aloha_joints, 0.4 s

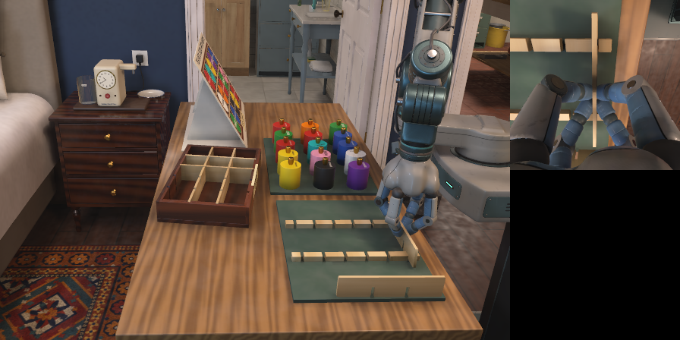R joints 16 -85 16 125 0 39 -67, 333 247 46, 0 0 -100, -71 70 0, 7, tips 0 -14 154, 13 0 154, 0 13 154, -13 0 155. Torso joints 596. Base. Camera 684 1111 585, -5 -90 -43, -100 4 2
[0.275, -1.477, 0.283, 2.185, 0.001, 0.678, -1.165, 0.05, 0.000, -0.014, 0.154, 0.013, 0.000, 0.154, 0.000, 0.013, 0.154, -0.013, 0.000, 0.155, 0.596, 0.000, 0.000, 0.000]

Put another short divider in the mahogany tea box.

[0.269, -1.473, 0.226, 2.169, 0.002, 0.751, -1.166, 0.00, 0.000, -0.005, 0.150, -0.004, 0.000, 0.145, 0.000, -0.003, 0.145, 0.004, 0.000, 0.144, 0.596, 0.000, 0.000, 0.000]
